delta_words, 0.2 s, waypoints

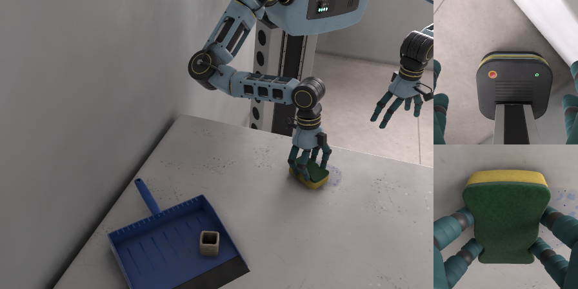R 255 759 816, 13 98 -17, 79 0 61, 46, tips 19 -30 132, 19 32 132, -19 31 132, -19 -31 132. L 533 707 990, 0 100 0, -90 0 -43, 112, tips 19 66 131, 19 -66 131, -19 -66 131, -19 66 131. Camera 789, 0 64 77, 100 0 0

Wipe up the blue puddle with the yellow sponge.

R down 5 close 15t500504499i500494499m500496500r500504499 L right 0 tipaway 0
